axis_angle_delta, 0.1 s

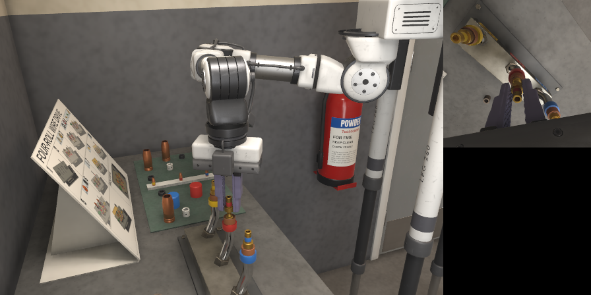R 556 322 161, 0 0 -100, -98 18 0, 16. Base. Camera 534 868 494, 5 -92 -38, -100 -5 -3

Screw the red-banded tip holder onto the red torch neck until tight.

position: 0.0 0.0 -0.2; rotation: -0.32 0.17 -0.93 0.1; gripper: 1.0
base: 0.0 0.0 0.0
